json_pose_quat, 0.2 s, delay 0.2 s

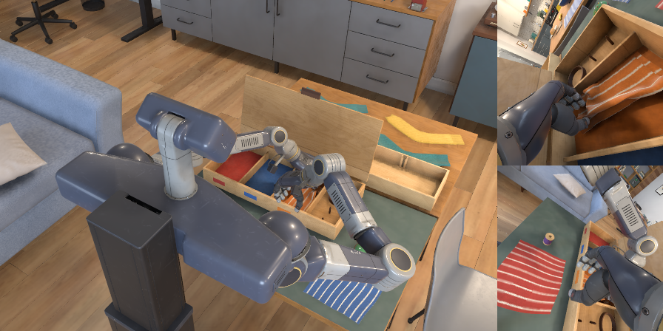R 436 -56 143, 0 -1 -100, 19 98 -1, 50, tips 14 15 124, 21 79 126, 4 79 126, -13 80 122, -27 82 110. L 665 -22 25, 26 -2 -96, -12 99 -5, 25, tips 15 -27 125, 21 -67 126, 4 -67 125, -12 -67 122, -27 -69 109. Base. Camera -506 -506 1207, 64 40 -66, 53 -85 0
{"right": {"position": [0.436, -0.056, 0.143], "rotation": [0.000, -0.093, -0.996, 0.004], "gripper": 0.050, "thumb": [0.014, 0.015, 0.124], "index": [0.021, 0.079, 0.126], "middle": [0.004, 0.079, 0.126], "ring": [-0.013, 0.080, 0.122], "little": [-0.027, 0.082, 0.110]}, "left": {"position": [0.665, -0.022, 0.025], "rotation": [0.132, -0.064, 0.989, -0.019], "gripper": 0.025, "thumb": [0.015, -0.027, 0.125], "index": [0.021, -0.067, 0.126], "middle": [0.004, -0.067, 0.125], "ring": [-0.012, -0.067, 0.122], "little": [-0.027, -0.069, 0.109]}, "base": [0.000, 0.000, 0.000]}

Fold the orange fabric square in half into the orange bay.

{"right": {"thumb": [0.015, 0.014, 0.124], "middle": [0.004, 0.079, 0.125]}, "left": {"position": [0.665, -0.022, 0.022], "thumb": [0.015, -0.027, 0.124]}}
